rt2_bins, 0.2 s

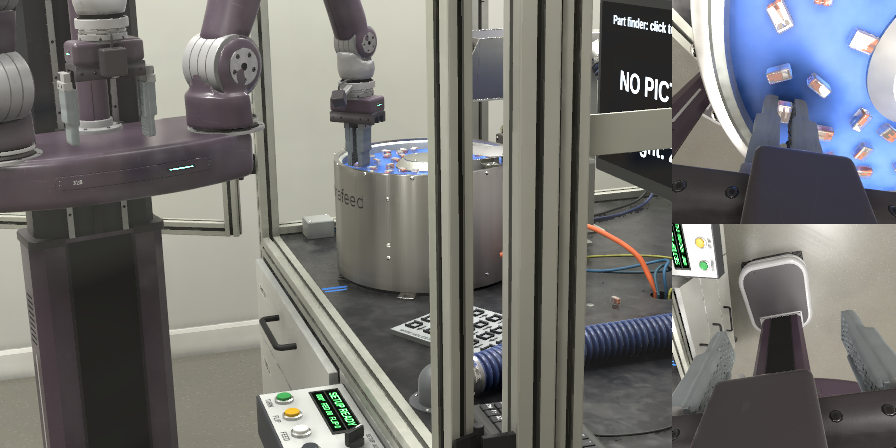R 336 -93 402, 0 0 -100, 0 -100 0, 94. L -37 500 219, 0 0 -100, 89 46 0, 12. Base. Camera 1789 -535 673, -85 46 -27, 48 88 -4

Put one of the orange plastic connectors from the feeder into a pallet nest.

0 128 128 128 128 128 128 0 128 128 136 128 128 128 230 128 128 128
